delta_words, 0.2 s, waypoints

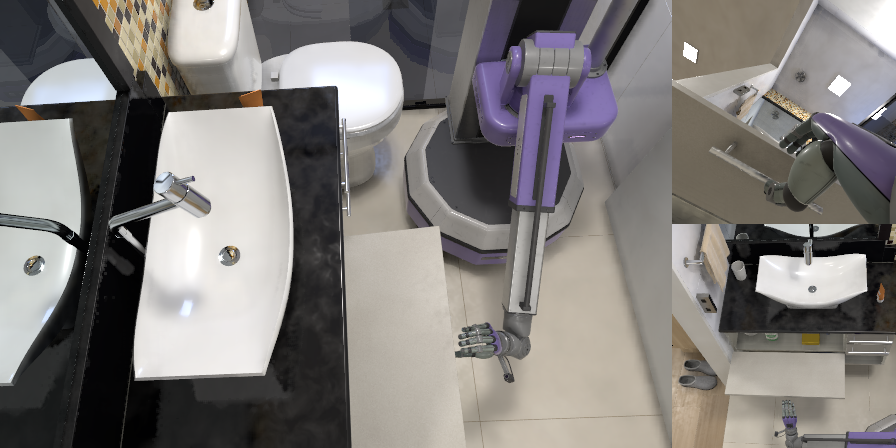R 226 1321 255, -97 -18 -17, 18 -98 4, 50, tips 15 15 122, 21 80 123, 4 80 123, -12 81 119, -28 82 106. Camera 1307, -6 91 42, 100 6 0

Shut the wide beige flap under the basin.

R left 31 down 11 near 5 tipaway 2 ccw 1 tipleft 2 open 1t500500500i500500500m500500500r500500500l500500500
